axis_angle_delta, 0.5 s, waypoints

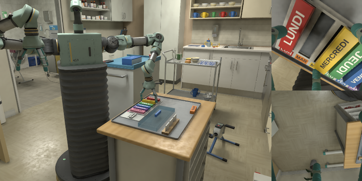R 374 -253 392, 0 0 -100, 0 100 0, 142, tips 0 -82 147, 71 41 147, -71 41 147. L 163 480 53, -8 17 -98, 98 17 -6, 116, tips 0 69 146, 54 -31 147, -57 -34 146. Base. Camera 1453 -159 584, -88 35 -31, 37 93 0

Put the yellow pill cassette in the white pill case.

right position: 0.0 0.0 0.0
left position: -0.6 0.0 -0.5; rotation: 0.42 0.91 0.00 1.5; gripper: 10.1; thumb: 0.0 -0.3 0.1; index: 0.0 0.0 0.0; middle: 0.3 0.3 0.1
base: 0.0 0.0 0.0
